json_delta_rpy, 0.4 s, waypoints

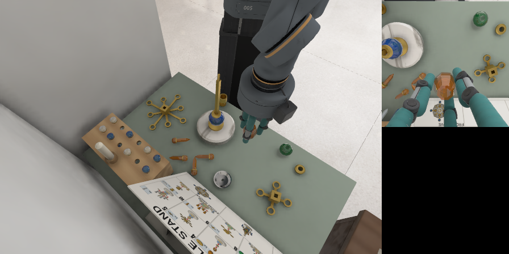R 496 29 195, 1 0 -100, -23 97 0, 36. Base. Camera 792 -32 706, -48 -17 -86, -21 97 -7

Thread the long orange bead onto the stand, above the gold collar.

{"arm": {"position": {"x": -2.9, "y": -3.4, "z": 76.1}, "rotation": {"roll": -0.2, "pitch": 0.2, "yaw": -0.5}, "grip": 0.25}}
